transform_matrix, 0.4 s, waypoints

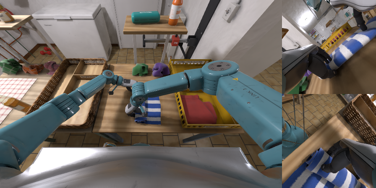R 336 21 24, 0 -41 -91, 0 91 -41, 37, tips 15 21 124, 21 72 125, 4 72 126. L 507 23 25, 1 -44 -90, 0 90 -44, 35, tips 15 -22 124, 21 -72 125, 4 -72 125. Base. Head 0 57. Camera 127 0 581, 54 0 -84, 0 -100 0
right matrix: -1.000 0.004 -0.004 0.336 0.005 0.912 -0.411 0.021 0.002 -0.411 -0.912 0.024; gripper: 0.037; thumb: 0.015 0.021 0.124; index: 0.021 0.072 0.125; middle: 0.004 0.072 0.126
left matrix: -1.000 0.000 0.006 0.507 -0.003 0.896 -0.443 0.023 -0.005 -0.443 -0.896 0.025; gripper: 0.035; thumb: 0.015 -0.022 0.124; index: 0.021 -0.072 0.125; middle: 0.004 -0.072 0.125
base: 0.000 0.000 0.000
head: 0.001 1.000

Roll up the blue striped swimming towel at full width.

right matrix: -1.000 0.004 -0.003 0.336 0.005 0.964 -0.267 0.013 0.002 -0.267 -0.964 0.031; gripper: 0.008; thumb: 0.016 0.039 0.120; index: 0.020 0.059 0.123; middle: 0.004 0.064 0.124
left matrix: -1.000 -0.001 0.003 0.507 -0.002 0.947 -0.322 0.015 -0.003 -0.322 -0.947 0.032; gripper: 0.007; thumb: 0.017 -0.041 0.120; index: 0.021 -0.059 0.123; middle: 0.004 -0.065 0.123
